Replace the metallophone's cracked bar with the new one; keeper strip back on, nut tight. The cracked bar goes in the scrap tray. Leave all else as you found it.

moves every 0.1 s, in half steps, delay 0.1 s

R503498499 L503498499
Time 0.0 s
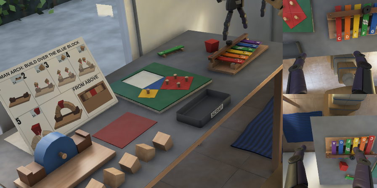C527 R631633680503600498432500427126t500426646i500574647e684560695 L580637627493600499572506569126t500575646i500426647e567558574

B503501502
B510503507
B519506513
B527508518
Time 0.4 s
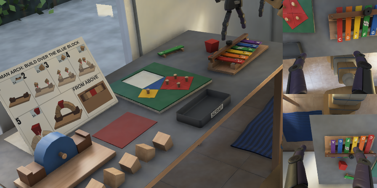C527 R627633680503600498433500426126t500426646i500574647e681560696 L577637627493600499571506570126t500575646i500426647e566558574

B533510522
B535511524
B535510523
B531509521
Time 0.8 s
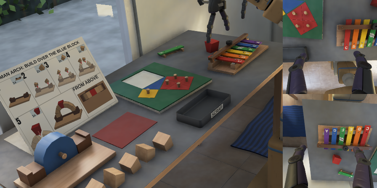C527 R605634684504600498439501421126t500426646i500574647e656560704 L558638627493600498566506575126t500575646i500426647e551558573

B525508517
B517505511
B508502505
hold
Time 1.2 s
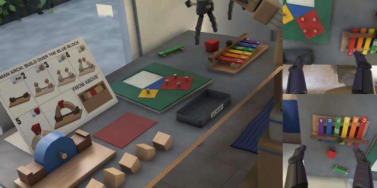C527 R594633685504600498442501419126t500426646i500574647e646560707 L550638626493600498563506577126t500575646i500426647e545558572

hold
hold
hold
hold
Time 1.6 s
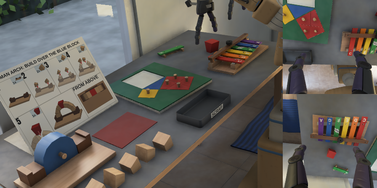C527 R594633685504600498442501419126t500426646i500574647e645560707 L550637627493600498563506577126t500575646i500426647e544558572

hold
hold
R494504493500514500500t500505500i500495500e491500491 L495500498503476497500t500495500i500505500e500494489
R485512485500530500500t500511500i500489500e484498482 L485504494506450492500t500489500i500511500e499488473
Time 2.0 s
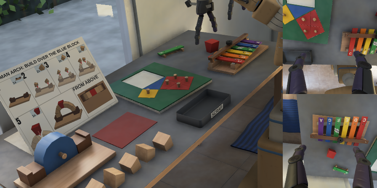C527 R594634685504600498441500419126t500426646i500574647e645560707 L550638627493600498561506579126t500574646i500426647e545558572

R477522477500542500500t500512500i500489500e477500477 L479508488507430488500t500488500i500512500e491494461
R474530475500552500500t500510500i500489500e474502475 L476508485509414484500t500490500i500511500e477514453
R473536477501560503500t500507500i500489500e473504473 L474508484508406482500t500493500i500511500e467530450
R475542478501568503500t500505500i500489500e471512476 L474510484505406478500t500495500i500511500e467538455
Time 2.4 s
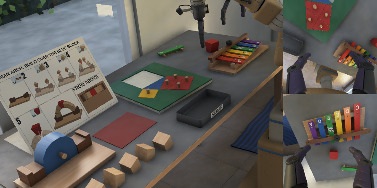C527 R588640681503600497417501444104t500439646i500560647e640559702 L545640624504600503509497600104t500561646i500440647e542558564

R478556480499580502500t500505500i500489500e466532487 L473510486502404475500t500495500i500511500
R483564484499582502500t500506500i500489500e466550498 L475510487501410474500t500494500i500511500
R491558490499568502500t500507500i500489500 L481508489499424478500t500493500i500511500
R500540496499548502500t500508500i500489500 L488504493497446481500t500492500i500511500
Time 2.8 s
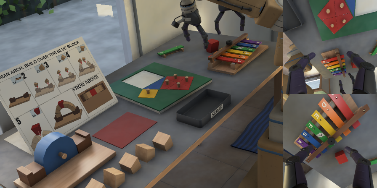C527 R583654678501600496400501503081t500447647i500545647e632568699 L539643620518597513438501579081t500553646i500455647e535568552

R504520500499526502500t500508500i500489500 L497500497498470490500t500492500i500512500
Rt500508500i500495500 Lt500492500i500512500
Rt500508500i500495500 Lt500492500i500506500
R503496499t500508500i500496500 Lt500492500i500505500
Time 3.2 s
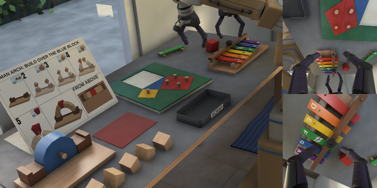C527 R583657679500600496401501515064t500456647i500537647e632570700 L538643619521597514428505570061t500544646i500466647e535569550

Ri500499500 Lt500489500i500504500
Rt500510498i500483496 Lt500496500i500502500
R504496500t500504500i500499500 L504494500t500490498i500518496
Rt500512498i500483496 Lt500495500i500501500
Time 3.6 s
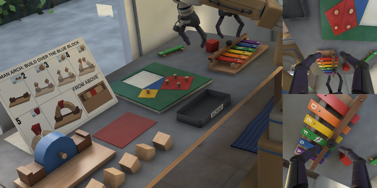C527 R583656679500600496401501515046t500466646i500528646e632570700 L538643619521597514429505570048t500535646i500470647e534569550

R504496500t500500501i500507501 Lt500486497i500518495
Ri500506501 Lt500499500i500493501
Rt500495501 L504496502
hold
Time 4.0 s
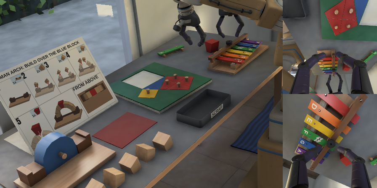C527 R583656679500600496401500515047t500467646i500532647e632570700 L538643619521597514429505570034t500527645i500476646e535569550

Lt500502501
R502500501502486501500t500501500i500499500
R500508500502460501500t500501500i500499500
R496516498500436500500t500504499i500495499 L503498499
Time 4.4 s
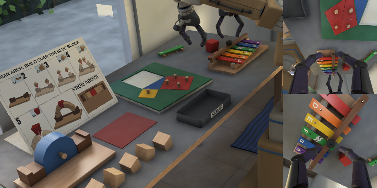C527 R583657678500600497400500507049t500467646i500533647e632570700 L538643619521597514429505570041t500529646i500472646e535569551

R496524498500418500500t500512497i500483496
R499528497500430500500t500506499i500491498e490504489
R501530498500460500500t500518495i500475492
R502522501499484502500t500495502i500507502
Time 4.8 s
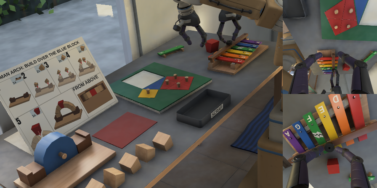C527 R582663677502600497410501457029t500476645i500521644e630571698 L538643619521597514429505570041t500529646i500471646e535569551

hold
R504504502t500492502i500513504
Rt500496501i500507502
Ri500502500
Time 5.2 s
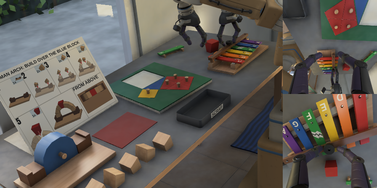C527 R582665677502600497412500453039t500471646i500527646e630572698 L538643619521597514429505570041t500529646i500471646e535569551

R504498500t500505499i500493499
R505498498500502500500t500516495i500478493
R505498498t500526491i500465485
R504496500t500526489i500465482
Ri500468484
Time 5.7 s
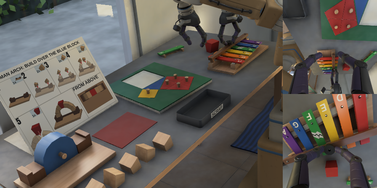C527 R582665677502600497411500454022t500479644i500518644e630572698 L538643619521597514429505570041t500529646i500471646e535569551

Rt500523490i500467483
R504496500500490500500
R503496499500468500500
R503496499500440500500
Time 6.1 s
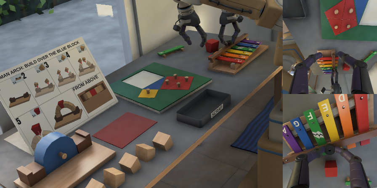C527 R582665677502600497415500448021t500481644i500518644e630572698 L538643619521597514429505570041t500529646i500471646e535569550

R503494499500416500500
R502494501500402500500e500476480
R502496501500394500500
R502494501499394502500
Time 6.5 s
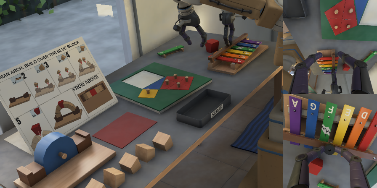C527 R583665676504600499464500407021t500480644i500518644e630569696 L538643619521597514429505570041t500529646i500471646e535569550

R502494501499394502500
R502496501500394500500e498494490
R500496500502396501500e496504498
R500496500499394502500
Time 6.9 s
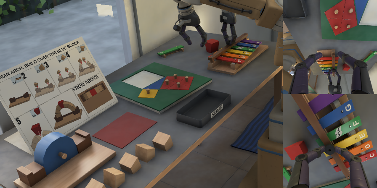C527 R585665675504600502542500409021t500480644i500518644e630565693 L538643619521597514429505570041t500529646i500471646e535569551

R500496500499396502500e498502499
R501496498500396500500e497508501
R501496498500394500500
R501496498499394502500e498502499
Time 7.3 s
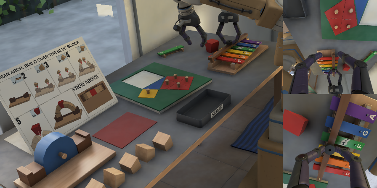C527 R587665677501600503597500476021t500481644i500518645e630565693 L538643619521597514429505570041t500529646i500471646e535569551

R502496496499394502500e497504501
R501496498500392500500e498502499
R503496499500396500500e498504499
R503496499499394502500
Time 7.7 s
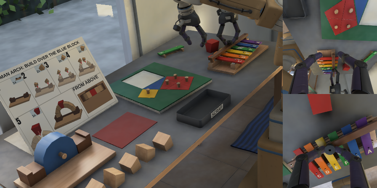C527 R587665679498600503584500554021t500481644i500518645e630566693 L538643619521597514429505570041t500529646i500471646e535569550

R503496499499396502500e498502499
R503496499500394500500e497504501
R503496499500394500500e496504498
R503496499500396500500e498504499
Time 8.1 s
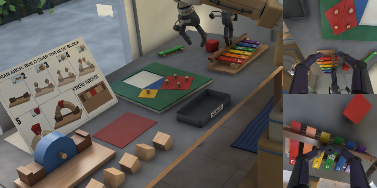C527 R585665680497600501531500595021t500481644i500518645e630565693 L538643619521597514429505570041t500529646i500471646e535569550

R503496499500394500500
R503496499500394500500
R503496499500394500500
R503494499498420499500t500511496i500482493
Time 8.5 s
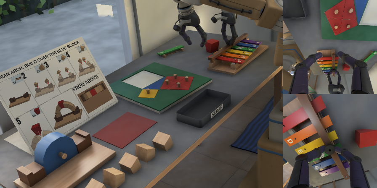C527 R583665680498600498444500583021t500481644i500518645e630563690 L538643619521597514429505570041t500529646i500471646e535569550

R503492499497466501500t500499500i500499500
R503492499499518502500t500498500i500502500
R503492499500570500500t500496500i500504500
R503494499500602500500t500494500i500506500
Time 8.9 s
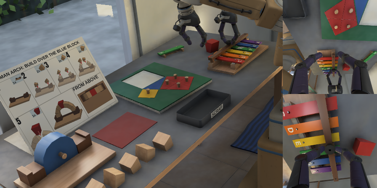C527 R583664679497600498452501588027t500478645i500522646e630563691 L538643619521597514429505570041t500529646i500471646e535569550

R504498502500610500500t500493501i500507501
R504498502500610500500t500496501i500507501
R502498501500608500500t500498501i500504501
R503498499500610500500i500501500
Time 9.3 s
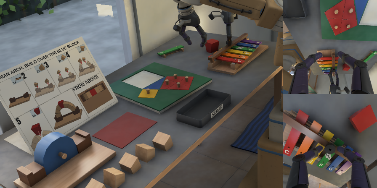C527 R585664680496600500523501597040t500472646i500528646e630566694 L538643619521597514429505570041t500529646i500471646e535569550

R503498499500608500500
R503498499500612500500t500499500
R504498500501612498500
R504498502501612498500
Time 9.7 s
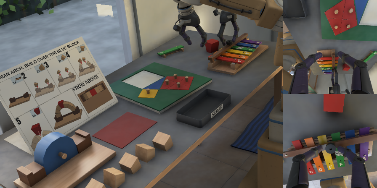C527 R586664678498600502588501548041t500471646i500529646e630571698 L538643619521597514429505570041t500529646i500471646e535569550

R503498499500608500500
R503498499502610501500
R503498499500612500500e496506498
R503498499500610500500
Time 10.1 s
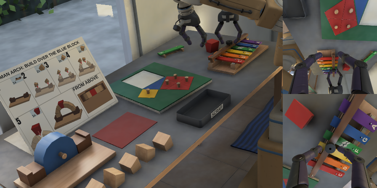C527 R586664676501600503595500468041t500471646i500529646e629576701 L538643619521597514429505570041t500529646i500471646e535569550

R504496500500608500500e498502499
R504498502500610500500e500500500
R504498502500610500500e499498497
R503498499500610500500
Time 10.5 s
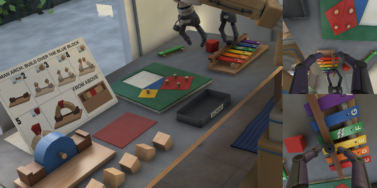C527 R585664675503600502539500408041t500471646i500529646e630576701 L538643619521597514429505570041t500529646i500471646e535569550

R503496499500608500500e497502497
R504498502500608500500e498496495
R504498502500612500500e499498497
R503498499500610500500e498502499
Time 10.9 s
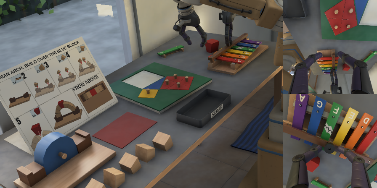C527 R583664676504600499459501409041t500471646i500529646e629576700 L538643619521597514429505570041t500529646i500471646e535569550

R503496499500610500500e498502499
R503496499499612502500e499498497
R504496500499610502500
R504496500500586500500e497508501
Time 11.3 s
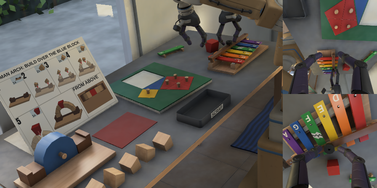C527 R582664677501600497405500469041t500471646i500529646e629576700 L538643619521597514429505570041t500529646i500471646e535569551

R504498502500542500500
hold
hold
R503498499500500500500
hold
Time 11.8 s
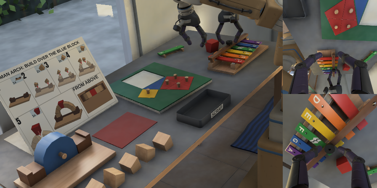C527 R582664678500600497400500498041t500471646i500529646e629577701 L538643619521597514429505570041t500529646i500471646e535569551

hold
R504502502500508500500t500504500i500496500
R504506502500516500500
R502504501499512502500t500504500i500496500
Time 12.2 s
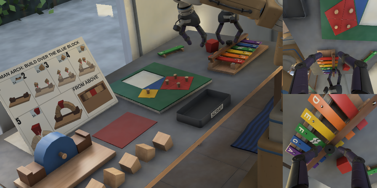C527 R582664678501600497400501500040t500471646i500528646e629577701 L538643619521597514429505570041t500529646i500471646e535569550

Rt500504500i500496500
Rt500504500i500496500
Rt500504500i500496500
Rt500502500
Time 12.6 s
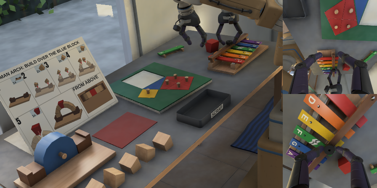C527 R582665678500600496400500506029t500477646i500523646e629578701 L538643619521597514429505570041t500529646i500471646e535569550

Rt500510497i500486496
Rt500519492i500474488
R504498502500492500500t500525488i500465481
R504496502500454500500t500523490i500469484
